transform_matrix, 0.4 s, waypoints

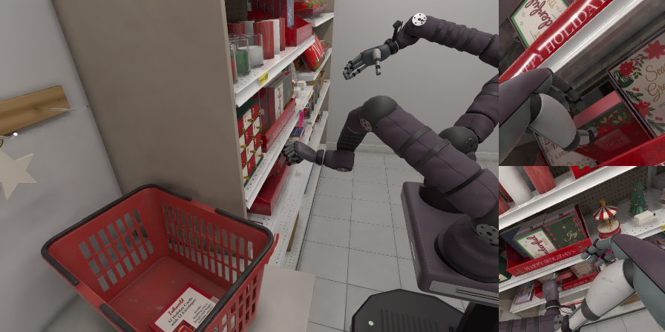R 370 -422 441, 30 76 -57, 90 -42 -9, 114, tips 15 -24 137, 21 109 141, 4 109 141, -13 110 136, -28 111 118. L 651 -214 133, 86 0 -52, -52 -1 -86, 13, tips 16 -21 141, 16 -62 138, 7 -35 71, -9 -33 62, -22 -33 56. Camera 391 808 694, 33 -81 -49, -94 -33 -8
right matrix: 0.309 0.902 0.300 0.370 0.489 -0.421 0.764 -0.422 0.816 -0.089 -0.571 0.441; gripper: 0.114; thumb: 0.015 -0.024 0.137; index: 0.021 0.109 0.141; middle: 0.004 0.109 0.141; ring: -0.013 0.110 0.136; little: -0.028 0.111 0.118
left matrix: 0.007 -0.517 0.856 0.651 -1.000 -0.009 0.003 -0.214 0.006 -0.856 -0.517 0.133; gripper: 0.013; thumb: 0.016 -0.021 0.141; index: 0.016 -0.062 0.138; middle: 0.007 -0.035 0.071; ring: -0.009 -0.033 0.062; little: -0.022 -0.033 0.056

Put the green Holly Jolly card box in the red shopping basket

right matrix: 0.308 0.902 0.301 0.370 0.489 -0.422 0.764 -0.422 0.816 -0.089 -0.571 0.441
left matrix: 0.007 -0.567 0.824 0.652 -1.000 -0.008 0.004 -0.214 0.004 -0.824 -0.567 0.132; gripper: 0.015; thumb: 0.016 -0.019 0.140; index: 0.016 -0.064 0.138; ring: -0.009 -0.034 0.062; little: -0.022 -0.034 0.056
